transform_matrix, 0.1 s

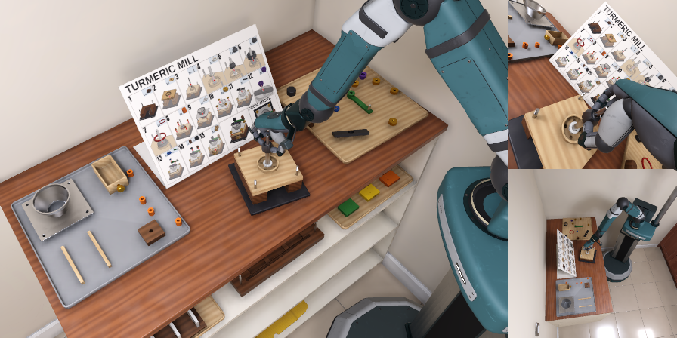R 471 -320 131, 3 3 -100, 73 -69 0, 14, tips 17 26 107, 17 65 108, 6 45 63. Base. Camera 516 454 1029, -1 -62 -78, -100 3 -1
matrix: 0.684 0.728 0.033 0.471 0.728 -0.685 0.030 -0.320 0.044 0.003 -0.999 0.131; gripper: 0.014; thumb: 0.017 0.026 0.107; index: 0.017 0.065 0.108; middle: 0.006 0.045 0.063
base: 0.000 0.000 0.000

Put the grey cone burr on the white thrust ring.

matrix: 0.685 0.728 0.032 0.471 0.727 -0.686 0.029 -0.320 0.043 0.003 -0.999 0.126; gripper: 0.000; thumb: 0.017 0.031 0.104; index: 0.018 0.058 0.105
